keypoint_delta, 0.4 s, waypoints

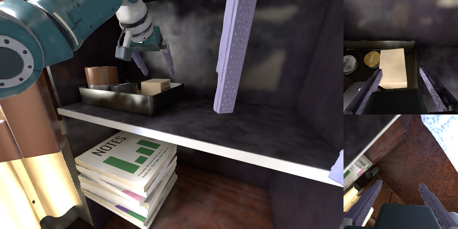R 66 38 92, -4 100 1, 32 2 -95, 80. L -43 35 471, 21 69 69, 96 0 -29, 80. Camera 148, 0 36 93, 100 0 0

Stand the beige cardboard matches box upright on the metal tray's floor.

R500500500 L537496437499506494499507494
